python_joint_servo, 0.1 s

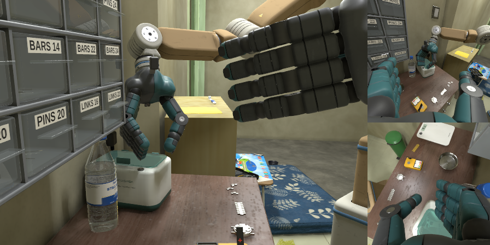R joints 42 26 48 54 -82 17, 679 -277 174, 21 49 -85, 91 -41 -1, 36, tips 0 -32 180, 43 29 183, 14 29 183, -14 29 183, -43 29 183. L joints 41 13 60 89 -84 16, 639 13 343, 6 -97 -24, -99 -9 10, 156, tips 0 97 180, 43 -93 183, 14 -93 183, -14 -93 183, -43 -93 183. Torso joints 648. Camera 1038 292 361, -60 -77 -20, -79 61 0
right.servo_j([0.729, 0.450, 0.843, 0.943, -1.433, 0.301])
right.gripper.move(0.036)
right.move_thumb(0.000, -0.032, 0.180)
right.move_index(0.043, 0.029, 0.183)
right.move_middle(0.014, 0.029, 0.183)
right.move_ring(-0.014, 0.029, 0.183)
right.move_little(-0.043, 0.029, 0.183)
left.servo_j([0.707, 0.232, 1.039, 1.555, -1.462, 0.286])
left.gripper.move(0.156)
left.move_thumb(0.000, 0.097, 0.180)
left.move_index(0.043, -0.093, 0.183)
left.move_middle(0.014, -0.093, 0.183)
left.move_ring(-0.014, -0.093, 0.183)
left.move_little(-0.043, -0.093, 0.183)
torso.move(0.648)

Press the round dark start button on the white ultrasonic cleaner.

right.servo_j([0.726, 0.449, 0.847, 0.941, -1.429, 0.311])
